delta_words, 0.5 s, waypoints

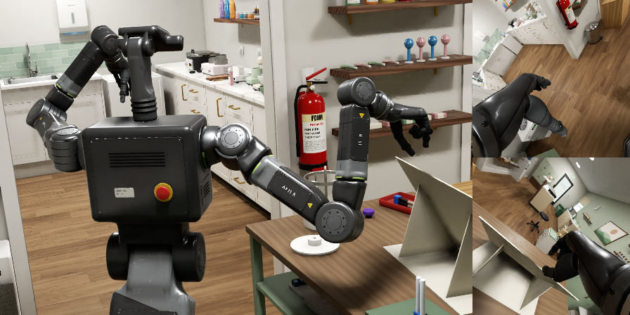R 419 401 1538, 35 94 -2, 89 -32 33, 14, tips 15 26 125, 16 68 125, 7 43 74, -10 41 66, -21 39 60. L -377 314 2112, 0 100 0, -19 0 -98, 96, tips 15 12 123, 21 -106 124, 4 -106 125, -13 -107 122, -28 -104 102. Base. Camera 1625, -2 25 97, 100 7 0

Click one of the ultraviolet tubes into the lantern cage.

R left 40 down 41 near 167 tipnear 10 cw 1 tipleft 10 open 1t500499499i500500500m500500500r500500499l500501499 L right 0 B500500500
